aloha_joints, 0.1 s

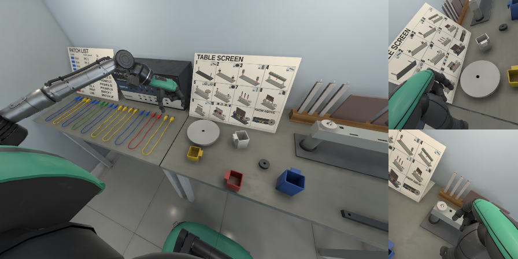R joints 58 79 -28 124 79 -75 41, 486 -263 245, -2 18 -98, 100 7 -1, 37, tips 15 11 124, 15 83 126, 6 44 74, -10 40 66, -21 39 59. L joints 56 81 -42 106 104 -61 -29, 499 316 153, -2 -4 -100, -68 74 -2, 46, tips 15 -4 126, 15 -86 125, 6 -44 74, -10 -40 66, -21 -39 60. Torso joints 181. Base. Head 25 38. Camera 165 37 482, 57 33 -75, 42 -91 -9
[0.979, 1.421, -0.730, 1.859, 1.820, -1.069, -0.503, 0.48, 0.015, -0.004, 0.126, 0.015, -0.086, 0.125, 0.006, -0.044, 0.074, -0.010, -0.040, 0.066, -0.021, -0.039, 0.060, 1.006, 1.376, -0.487, 2.171, 1.378, -1.303, 0.711, 0.39, 0.015, 0.011, 0.124, 0.015, 0.083, 0.126, 0.006, 0.044, 0.074, -0.010, 0.040, 0.066, -0.021, 0.039, 0.059, 0.181, 0.000, 0.000, 0.000, 0.438, 0.665]

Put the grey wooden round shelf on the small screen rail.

[0.953, 1.445, -0.739, 1.879, 1.818, -1.004, -0.425, 0.46, 0.015, -0.004, 0.124, 0.015, -0.084, 0.125, 0.006, -0.044, 0.074, -0.010, -0.040, 0.066, -0.021, -0.039, 0.060, 1.054, 1.241, -0.534, 2.198, 1.280, -1.378, 0.778, 0.41, 0.015, 0.010, 0.124, 0.015, 0.084, 0.126, 0.006, 0.044, 0.075, -0.010, 0.040, 0.066, -0.021, 0.039, 0.060, 0.181, 0.000, 0.000, 0.000, 0.438, 0.665]
